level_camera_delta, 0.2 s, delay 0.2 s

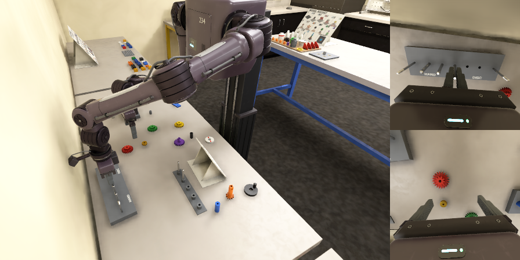R -301 617 828, 0 100 0, -50 0 87, 110. L -309 632 535, 0 100 0, -49 0 87, 7. Base. Camera 699, 0 60 80, 100 0 0

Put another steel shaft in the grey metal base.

R500500500500500500500 L501506500500500500493 B500500500
